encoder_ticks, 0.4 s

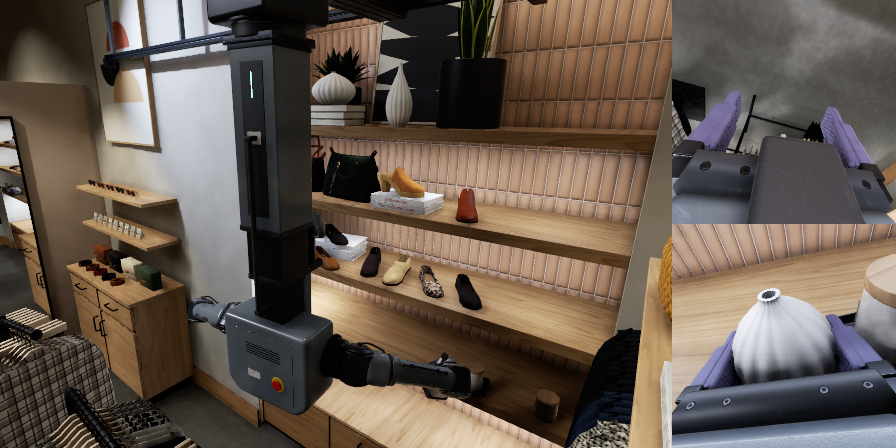R joints 68 49 -114 80 30 -36 -89, 705 -351 48, 96 -6 -26, -7 -100 0, 91. L joints 40 71 -62 124 -81 -23 137, 314 341 -8, 0 0 -100, 0 -100 0, 94. Torso joints 521. Base. Camera -852 -729 1131, 82 51 -27, 53 -85 0
2822,2606,747,2962,2386,1638,1039,91,2504,2861,1345,3462,1123,1786,3610,94,521,0,0,2048

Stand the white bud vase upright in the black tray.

2821,2606,748,2962,2387,1638,1039,94,2504,2861,1345,3462,1123,1786,3609,94,521,0,0,2048
